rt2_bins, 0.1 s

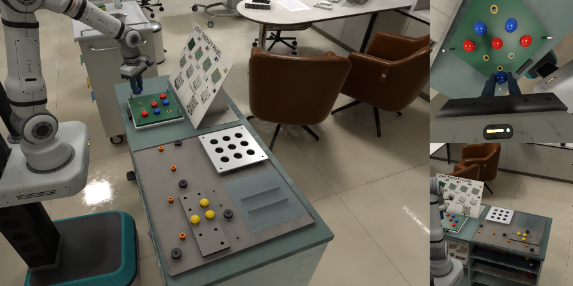R 396 224 95, 0 -1 -100, -60 -80 1, 25. Base. Camera 452 -918 781, 18 73 -66, 97 -22 1

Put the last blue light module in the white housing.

0 128 129 126 128 128 128 255 128 128 128
